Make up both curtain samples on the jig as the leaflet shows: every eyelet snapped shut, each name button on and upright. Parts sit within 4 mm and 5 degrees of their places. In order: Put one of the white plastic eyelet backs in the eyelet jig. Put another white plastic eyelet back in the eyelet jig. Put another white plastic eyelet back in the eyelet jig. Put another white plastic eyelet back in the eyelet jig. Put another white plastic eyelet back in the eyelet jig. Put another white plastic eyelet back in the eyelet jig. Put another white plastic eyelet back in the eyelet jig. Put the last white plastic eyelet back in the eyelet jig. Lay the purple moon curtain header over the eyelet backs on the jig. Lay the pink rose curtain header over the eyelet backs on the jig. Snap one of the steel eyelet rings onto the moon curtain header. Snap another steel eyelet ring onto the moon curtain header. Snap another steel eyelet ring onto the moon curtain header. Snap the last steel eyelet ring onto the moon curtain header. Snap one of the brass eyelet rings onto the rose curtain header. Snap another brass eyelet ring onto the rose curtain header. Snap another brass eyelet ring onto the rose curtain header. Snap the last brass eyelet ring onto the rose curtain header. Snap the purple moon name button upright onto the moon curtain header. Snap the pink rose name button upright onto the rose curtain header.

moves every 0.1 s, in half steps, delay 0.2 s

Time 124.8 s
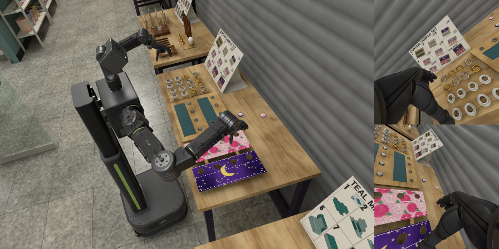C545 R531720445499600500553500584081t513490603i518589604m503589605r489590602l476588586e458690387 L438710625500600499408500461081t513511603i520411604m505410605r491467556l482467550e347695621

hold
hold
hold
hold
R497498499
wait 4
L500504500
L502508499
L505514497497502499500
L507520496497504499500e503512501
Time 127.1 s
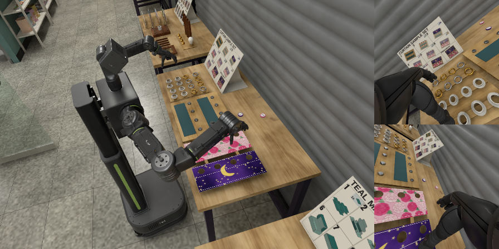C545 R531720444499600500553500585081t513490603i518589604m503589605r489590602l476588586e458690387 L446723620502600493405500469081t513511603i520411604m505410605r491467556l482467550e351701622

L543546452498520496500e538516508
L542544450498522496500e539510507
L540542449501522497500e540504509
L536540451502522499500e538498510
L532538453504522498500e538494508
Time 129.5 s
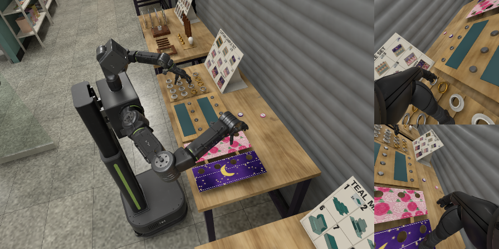C545 R531720444499600500553500585081t513490603i518589604m503589605r489590602l476588586e458690387 L465746598500600499400500509081t513511603i520411604m505410605r491467556l482467550e371700626

hold
hold
L498528501t500495501i500508501m500505500
L500554500t500490501i500513501m500511500
L500574500t500489501i500513500m500512500e508514498
L500574500t500488500i500511500m500512500
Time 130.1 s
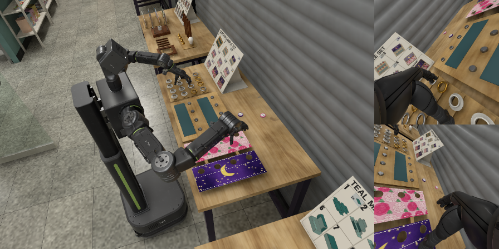C545 R531720444499600500553500585081t513490603i518589604m503589605r489590602l476588586e458690387 L464748598500600499400500509080t513507604i520417605m505414605r491467556l482467550e371700626

L500552500t500488500i500505500m500512500
L497530499t500495500i500505500m500505500
Lt500495500i500504500m500505500
L497502499t500490499i500505500m500504499r500499499
Lt500499500i500501500m500502500r500499500
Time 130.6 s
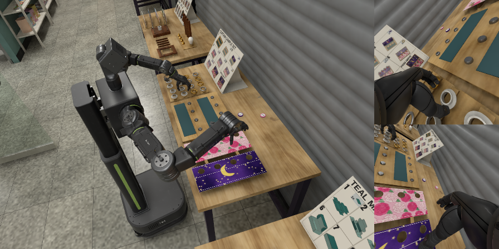C545 R531720444499600500553500585081t513490603i518589604m503589605r489590602l476588586e458690387 L465759598500600499400500509050t513492605i520430605m505430605r492467556l482467550e372703625

Lt500493500i500504500m500504500
Lt500503500i500499500m500499500
L498500501t500499500i500502500m500502500
L497510499
L497520499
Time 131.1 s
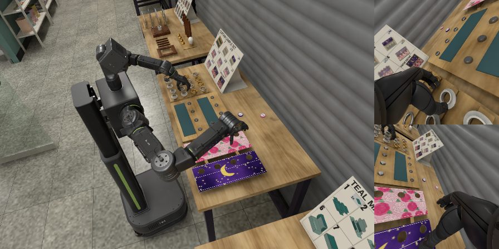C545 R531720444499600500553500585081t513490603i518589604m503589605r489590602l476588586e458690387 L465759598500600499400500509040t513486604i520434605m505434605r492466556l482467550e372703625

L499528498
L499528498
L497520499
hold
hold
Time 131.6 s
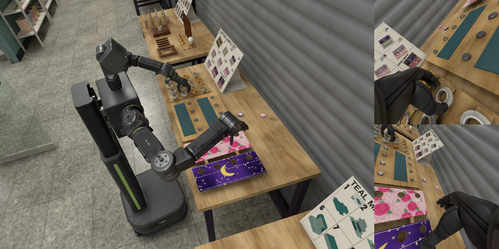C545 R531720444499600500553500585081t513490603i518589604m503589605r489590602l476588586e458690387 L465764597499600499400500509038t513486604i520435605m505435605r492466556l482467550e373704625

hold
L497500499t500498500i500503500m500502500
L497502499t500496500i500505500m500505500
Lt500496500i500505500
Lt500496500i500505500m500505500
Lt500496500i500505500m500505500
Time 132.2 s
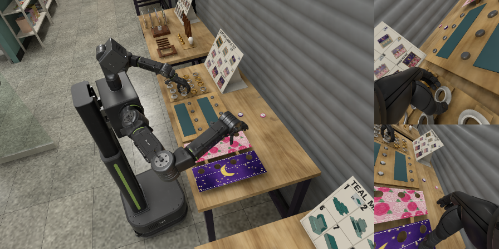C545 R531720444499600500553500585081t513490603i518589604m503589605r489590602l476588586e458690387 L465765597500600499400500509034t513484604i520438605m505438605r492466556l482467550e373705625

Lt500496500i500505500m500505500
Lt500498500i500505500m500505500
Lt500497499i500501499m500501499
Lt500492498i500502499m500502499r500500499l500500499
Lt500491498r500500497l501500498
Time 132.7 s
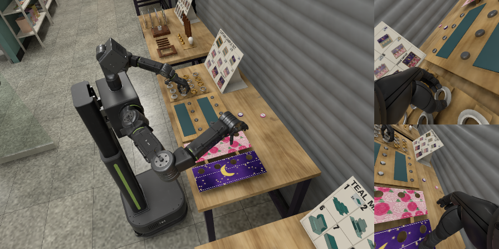C545 R531720444499600500553500585081t513490603i518589604m503589605r489590602l476588586e458690387 L465765597500600499400500509024t513481605i520445606m505444606r492466556l482467550e373705625

L498494501i499503499m500503499
L498482501i499504499m500504499r500500498l501500498
L499470494t501494499r500500498
L505460482t500496499r500500498l500499498
L511464463t500496500i500502500m500502500r500500498
L517476440t499503502i501498501m500500501r500500504l500500503
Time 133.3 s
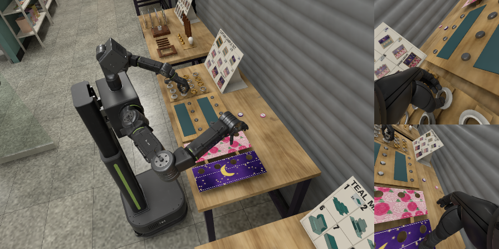C545 R531720444499600500553500585081t513490603i518589604m503589605r489590602l476588586e458690387 L465763597500600499400500509014t513473603i519448604m505447604r492466552l483467547e372704625

L523488424t500500502i501501501m500503501
L526496416t500498501i500502501m500504501
L527498415t500495500i500504500m500505500e570522492
L526500413t500495500i500505500m500505500
L525500421t500495500i500505500m500505500
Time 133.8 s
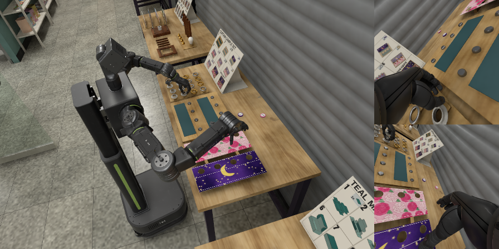C545 R531720444499600500553500585081t513490603i518589604m503589605r489590602l476588586e458690387 L469758584499600499400500509009t513471605i520450605m505451605r492466555l482467550e383708625

L521506429t500495500i500505500m500505500
L515512448t500497500m500501500
L506520468t500494498i499503499m500503499r500500499
R496498502 L502520486t501489496i499505498m500506497r500500497l500500498
L497514495t501488495i498506498m499507497
